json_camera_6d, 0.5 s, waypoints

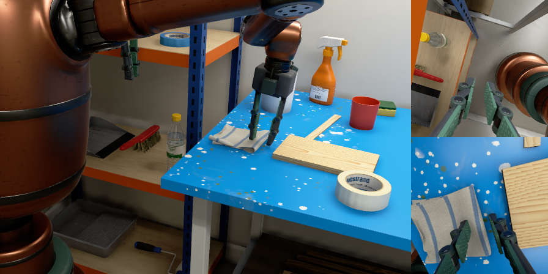R 150 -8 1242, -14 89 43, 90 30 -32, 36. L -214 -191 1359, 1 90 44, -35 41 -84, 20. Camera 522, 5 -91 -41
{"right": {"position": [0.150, -0.008, 1.242], "rotation": [0.417, -0.344, 0.841, 0.898, 0.300, -0.322], "gripper": 0.036}, "left": {"position": [-0.214, -0.191, 1.359], "rotation": [0.936, 0.143, -0.321, -0.351, 0.415, -0.839], "gripper": 0.020}}

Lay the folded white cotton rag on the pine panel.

{"right": {"position": [0.149, 0.003, 1.247], "rotation": [0.416, -0.348, 0.840, 0.899, 0.297, -0.322], "gripper": 0.036}, "left": {"position": [-0.214, -0.191, 1.359], "rotation": [0.936, 0.143, -0.321, -0.351, 0.415, -0.839], "gripper": 0.020}}
